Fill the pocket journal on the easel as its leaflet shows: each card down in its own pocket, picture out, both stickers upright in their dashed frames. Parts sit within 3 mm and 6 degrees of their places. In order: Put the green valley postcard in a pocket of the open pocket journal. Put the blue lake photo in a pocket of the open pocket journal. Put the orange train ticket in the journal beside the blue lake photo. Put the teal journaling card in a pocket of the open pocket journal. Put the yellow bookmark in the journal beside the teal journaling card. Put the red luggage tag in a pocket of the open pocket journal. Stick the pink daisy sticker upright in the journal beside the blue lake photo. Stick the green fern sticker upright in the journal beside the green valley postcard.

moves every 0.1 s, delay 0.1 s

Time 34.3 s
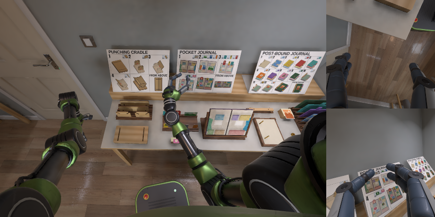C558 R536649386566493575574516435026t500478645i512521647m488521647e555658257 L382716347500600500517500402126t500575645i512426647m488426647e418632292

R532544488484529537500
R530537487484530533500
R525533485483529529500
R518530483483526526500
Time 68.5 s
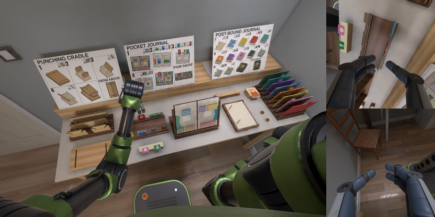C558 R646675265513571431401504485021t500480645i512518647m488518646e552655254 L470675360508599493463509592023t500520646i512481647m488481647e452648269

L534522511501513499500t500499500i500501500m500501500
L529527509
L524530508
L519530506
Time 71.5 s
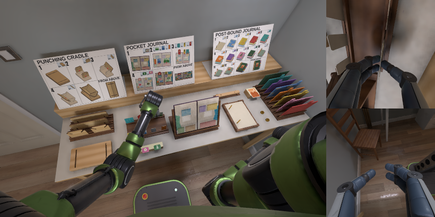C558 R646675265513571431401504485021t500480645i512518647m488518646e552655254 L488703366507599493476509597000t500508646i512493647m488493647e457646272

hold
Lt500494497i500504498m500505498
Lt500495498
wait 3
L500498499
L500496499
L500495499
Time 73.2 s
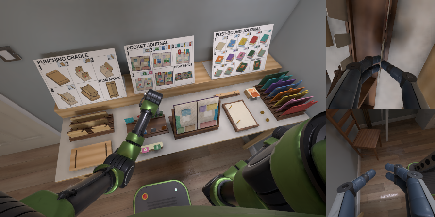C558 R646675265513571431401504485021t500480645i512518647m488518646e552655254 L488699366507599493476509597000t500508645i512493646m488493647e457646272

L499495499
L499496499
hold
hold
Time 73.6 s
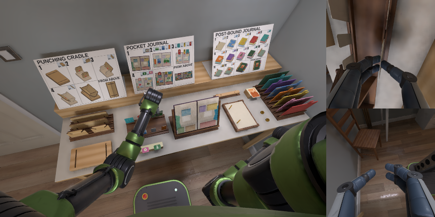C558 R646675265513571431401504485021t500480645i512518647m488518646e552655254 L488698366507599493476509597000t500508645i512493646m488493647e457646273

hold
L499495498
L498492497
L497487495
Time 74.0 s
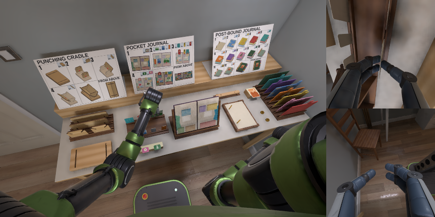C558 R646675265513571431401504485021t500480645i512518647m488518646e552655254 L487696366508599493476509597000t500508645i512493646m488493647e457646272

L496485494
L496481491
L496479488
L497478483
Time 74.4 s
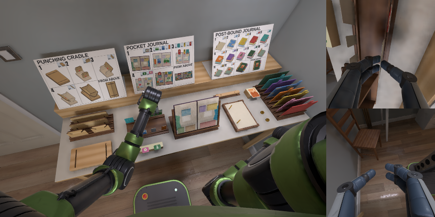C558 R646675265513571431401504485021t500480645i512518647m488518646e552655254 L486691364508599493476509597000t500508645i512493646m488493647e456647271

L499478477501500501500
L501481470502500501500
L503483464503500501500
L505486458503500501500
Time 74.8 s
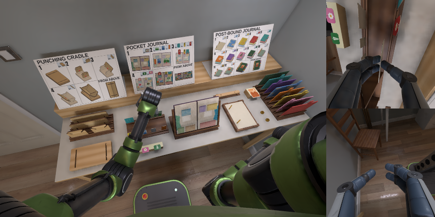C558 R646675265513571430401504485021t500480645i512518647m488518646e552655254 L487685356507600495476506597000t500508645i512493646m488493647e455649264

L507487455503500501500
L510489455503500501500
L514491458503500501500
L520492464503500501500
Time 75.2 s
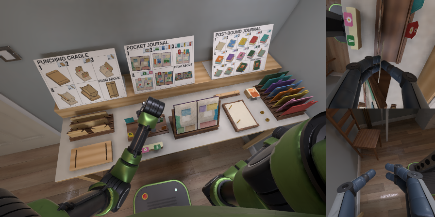C558 R646675265513571431401504485021t500480645i512518647m488518646e552655254 L490681342505600499476502597000t500508645i512493646m488493647e452653253

L526493470503500500500
L532493477
L537493482
L542493487501501499500
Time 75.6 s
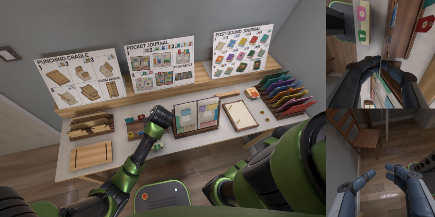C558 R646675266513571431401504485021t500480645i512518647m488518646e552655254 L501679333505600502476499597000t500508645i512493646m488493647e454653250

L545493490
L547493492
L548494493501500499500
L549494495
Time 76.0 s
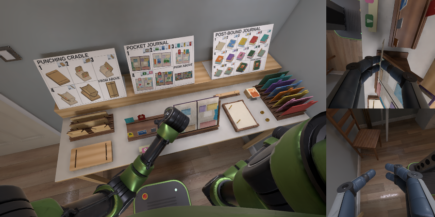C558 R646675266513571431401504485021t500480645i512518647m488518646e552655254 L515677331506600503477498597000t500508645i512493646m488493647e460652253

L548495497502500499500
L548497501502500500500
L547498505503500500500
L547500508504500500500
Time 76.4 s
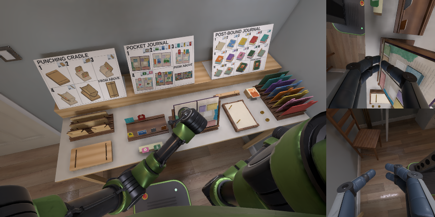C558 R646675265513571431401504485021t500480645i512518647m488518646e551655254 L531676332506600505477496597000t500508645i512493646m488493646e470648258

L546501511505500501500
L546503512505500501500
L546503512505500501500
L545504512504500500500
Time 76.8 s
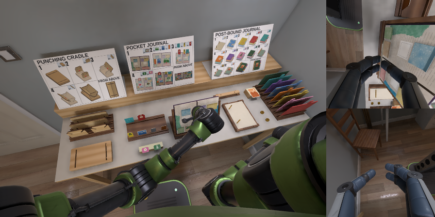C558 R646675265513571431401504485021t500480645i512518647m488518646e551655254 L546677336504599510477491597000t500508645i512493646m488493646e480642262

L543504512504500500500
L539504513504500500500
L535505513504500500500
L529506514504500500500
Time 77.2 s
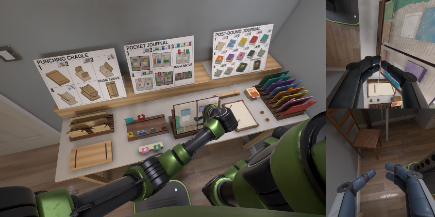C558 R646675265513571431401504485021t500480645i512518647m488518646e551655254 L561679341503599515477487596000t500508645i512493646m488493646e490635267

L524507514
L518508513
L513508512
L508508510
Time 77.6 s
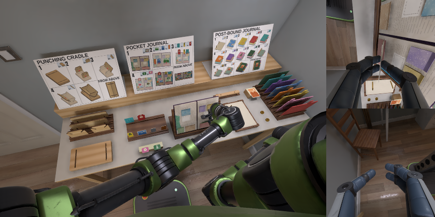C558 R646675265513571431401504485021t500480645i512518647m488518646e551655254 L567682345503599516477485596000t500508645i512493646m488493646e497628271

L504506508
L502504504
hold
hold
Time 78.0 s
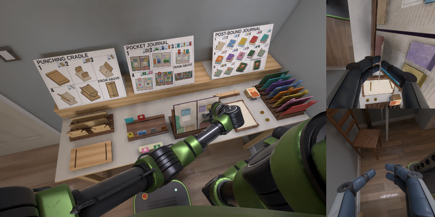C558 R646675265513571431401504485021t500480645i512518647m488518646e551655254 L568683347503599516477485596000t500508645i512493646m488493646e499625273

L499499499
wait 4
L499500499
L498501500
L498501500
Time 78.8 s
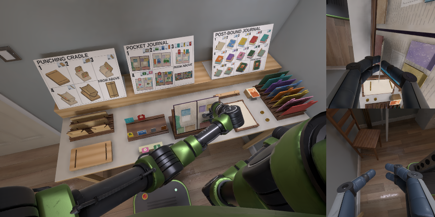C558 R646675265513571431401504485021t500480645i512518647m488518646e551655254 L568684347503599516477485596000t500508645i512493646m488493646e499625273

L498502500
L498502500
L498503501
L498503501
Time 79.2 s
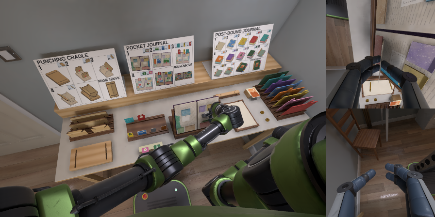C558 R646675265513571431401504485021t500480645i512518647m488518646e551655254 L568685348503599516477485596000t500508645i512493646m488493646e499625273

L498502502
L498501502
L498501503
L498501503
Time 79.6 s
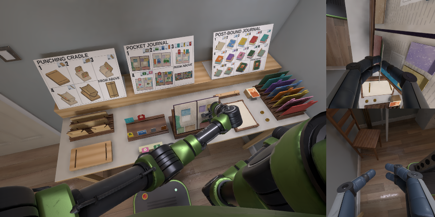C558 R646675265513571431401504485021t500480645i512518647m488518646e551655254 L568685349504599516477485596000t500508645i512493646m488493646e499625274

L498501503
L498501503
L498501502
hold
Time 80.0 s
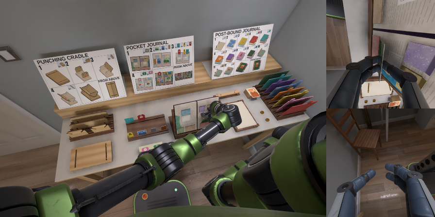C558 R646675265513571431401504485021t500480645i512518647m488518646e551655254 L567686350504599516477485596000t500508645i512493646m488494646e499624275

L498500500
hold
hold
L498500499
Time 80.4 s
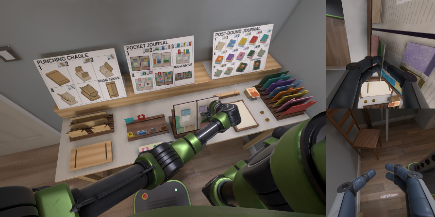C558 R646675265513571431401504485021t500480645i512518647m488518646e551655254 L567686351504599516477485596000t500508645i512493646m488494646e499624275

L498500500
hold
L497500501
L498500500
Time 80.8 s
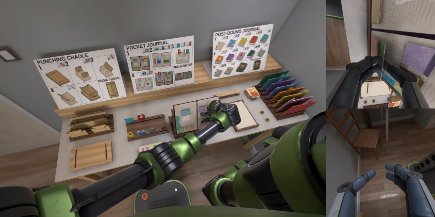C558 R646675265513571431401504485021t500480645i512518647m488518646e551655254 L567686351503599516477485596000t500508645i512493646m488494646e499624275

Lt500496499i500503500
Lt500499500i500501500m500501500
Lt500501500i500499500m500499500
Lt500502500i500498500m500498500
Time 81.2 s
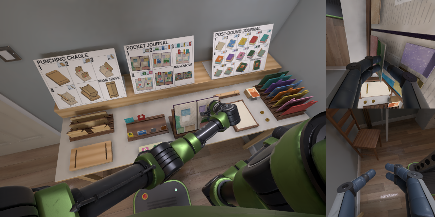C558 R646675265513571431401504485021t500480645i512518647m488518646e551655254 L567686351503599516477485596000t500510646i512493646m488493647e499624275

Li500498500m500498500
Lt500501499m500498500
Lm500498500
Li500499500
Li500499500
Li500499500m500499500
Li500499500
L499498500t500500501
L499496500
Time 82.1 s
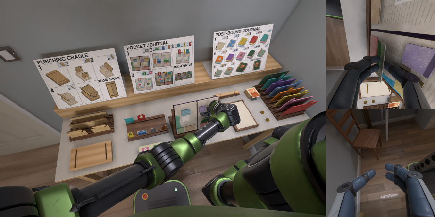C558 R646675265513571431401504485021t500480645i512518647m488518646e551655254 L567686351503599516477485596005t500511645i512490647m488490646e499624275

L499494501
L498493502
L498492502
L498491501
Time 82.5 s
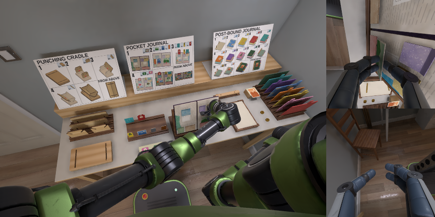C558 R646675265513571431401504485021t500480645i512518647m488518646e551655254 L566684352504599516477485596005t500511646i512490647m488490646e499624275

L499490500
L499489499
L500489497
L500490495t500501500i500499500
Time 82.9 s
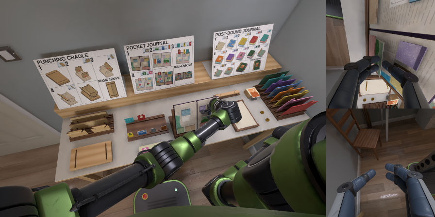C558 R646675265513571431401504485021t500480645i512518647m488518646e551655254 L566682352503599516477485596005t500511646i512490647m488490646e499624275

L500490493
L500490492t500502500i500498500m500498500
L501491492i500499500
L501492492t500502500i500498500m500498500
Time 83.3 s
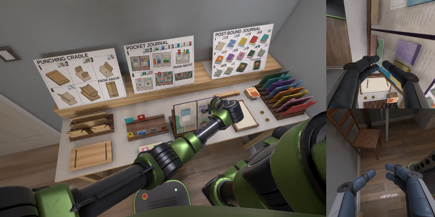C558 R646675265513571431401504485021t500480645i512518647m488518646e551655254 L567679351504599516477485596007t500513646i512488647m488489646e498625274

L501492492
L501492492i500498500m500498500
L501492492
L501493492m500499500
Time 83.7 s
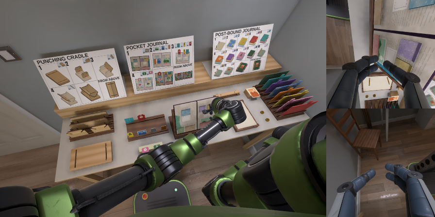C558 R646675265513571431401504485021t500480645i512518647m488518646e551655254 L567676349504599516477485596011t500514646i512487647m488487646e498626273

L500495493
L500496494
hold
hold
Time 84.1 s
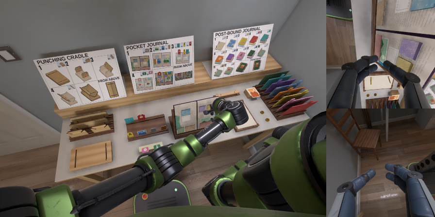C558 R646675265513571431401504485021t500480645i512518647m488518646e551655254 L568675347504599516477485596011t500514646i512486647m488486647e498626272

hold
hold
L494499497t500501500
L488499495m500499500
L481500493499500500500
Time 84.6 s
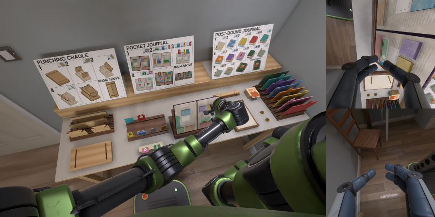C558 R646675265513571431401504485021t500480645i512518647m488518646e551655254 L567675346503599516477485596012t500515646i512486647m488486647e497628271

L476500492t500501500i500499500
L470500490498500500500
L465500488497500500500t500501500i500499500m500499500
L458500486497500500500i500499500
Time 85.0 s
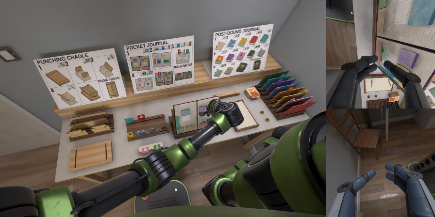C558 R646675265513571431401504485021t500480645i512518647m488518646e551655254 L559675344504599515477486596013t500516646i512485647m488485647e490634268

L453499485496500500500t500501500i500499500m500499500
L450500485496500500500i500499500m500499500
L449501485496500500500t500502500i500498500m500499500
L448502485496500500500m500499500
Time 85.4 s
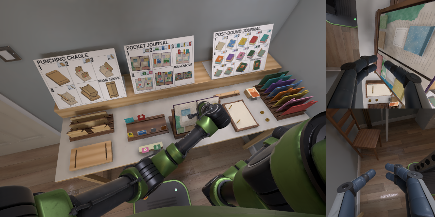C558 R646675265513571431401504485021t500480645i512518647m488518646e551655254 L543675339504599510477491597016t500517646i512484647m488484647e479643263

L447503486496500500500m500499500
L447504488496500500500
L446505491496500500500
L445507494496500500500
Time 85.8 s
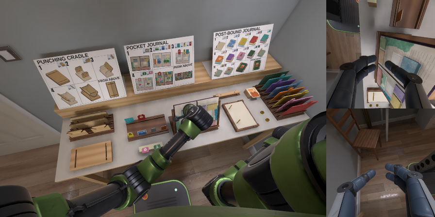C558 R646675265513571431401504485021t500480645i512518647m488518646e551655254 L528676335505600507477495597018t500518646i512483647m488483647e467649258

L445508497496500500500m500499500
L445508498496500499500
L446508498496500499500
L446508499496500499500
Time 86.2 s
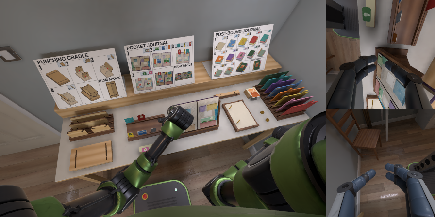C558 R646675265513571431401504485021t500480645i512518647m488518646e551655254 L510679335505600502477499597019t500518646i512483647m488483647e458652253

L446509500496500499500i500499500
L446510500496500499500
L446512500496499500500
L448514500496499500500
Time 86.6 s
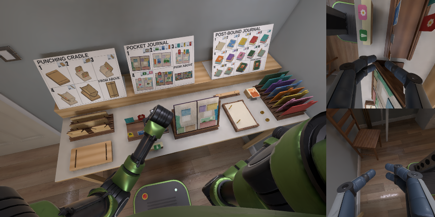C558 R646675265513571431401504485021t500480645i512518647m488518646e552655254 L493682335507600497477504597019t500518646i512482647m488482647e450654248

L452515501496500500500
L457517501
L462518501
L468519501
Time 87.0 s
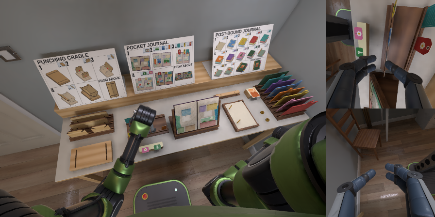C558 R646675266513571431401504485021t500480645i512518647m488518646e552655254 L476688335507599493477509597019t500518646i512482647m488482647e446655245

L474518501
L480516501
L484513500
L490509500
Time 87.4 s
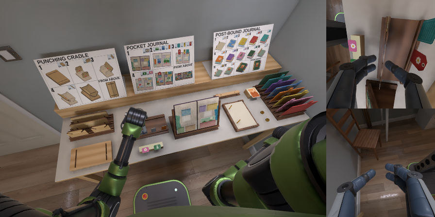C558 R646675265513571431401504485021t500480645i512518647m488518646e552655254 L469693336507599492477509597019t500518646i512482647m488482647e445655242

hold
L498501499
hold
hold
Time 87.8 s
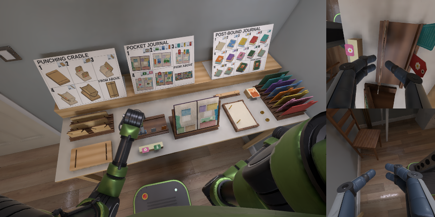C558 R646675266513571431401504485021t500480645i512518647m488518646e552655254 L468695336507599493477509597019t500518646i512482647m488482647e445655242

L499504499i500501500m500501500
L499508499t500498500
L498513499t500495498i500503499m500503499
L498515499t500497500i500503500m500503500
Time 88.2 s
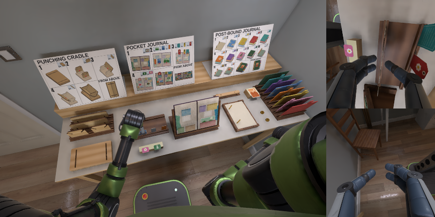C558 R646675266513571431401504485021t500480645i512518647m488518646e552655254 L467698336507600493477509597014t500515645i512484646m488484646e444655241

L498516498t500497499i500502499m500502499
L499514499t500500501i500502500m500501500
L499510499t500501500
Lt500501500
